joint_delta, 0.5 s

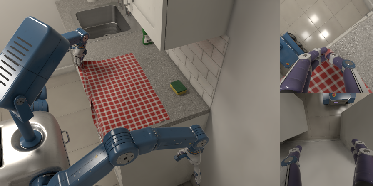R joints 131 0 65 0 -65 -90, 659 -225 1014, 0 0 -100, 0 100 0, 126, tips 0 -75 146, 12 74 147, -12 74 147. L joints 152 70 58 -70 -82 -160, 380 738 966, -20 12 -97, 66 75 -4, 0, tips 0 6 146, 12 -5 148, -12 -4 147. Torso joints 717. Camera 253 -686 2095, 25 65 -72, 93 -38 -2

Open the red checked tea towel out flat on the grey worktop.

R499500499500500500500 L497532533432501547500t500481490i500516492m500514493
